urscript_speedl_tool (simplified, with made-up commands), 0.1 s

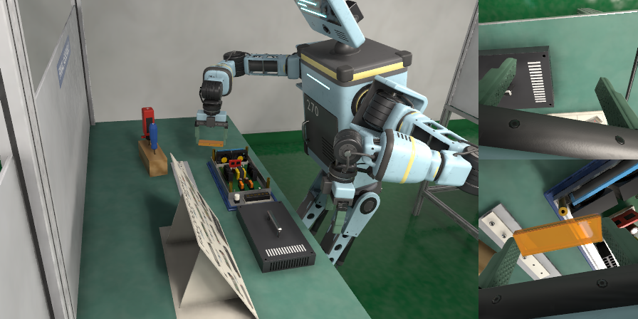R -72 684 1451, 1 100 -1, 100 -1 -3, 96. L 286 621 885, -1 100 -1, -2 -1 -100, 96. Base. Camera 806, 3 46 89, 100 -6 0

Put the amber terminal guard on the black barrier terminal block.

right: speedl(in_tool([-0.112, 0.089, -0.012, 0.00, 0.00, -0.13]), a=5)
right: rq_move(55)
left: speedl(in_tool([0.000, 0.000, 0.000, 0.00, 0.00, 0.00]), a=5)
left: rq_move(32)
set_base([0.000, 0.000, 0.00])
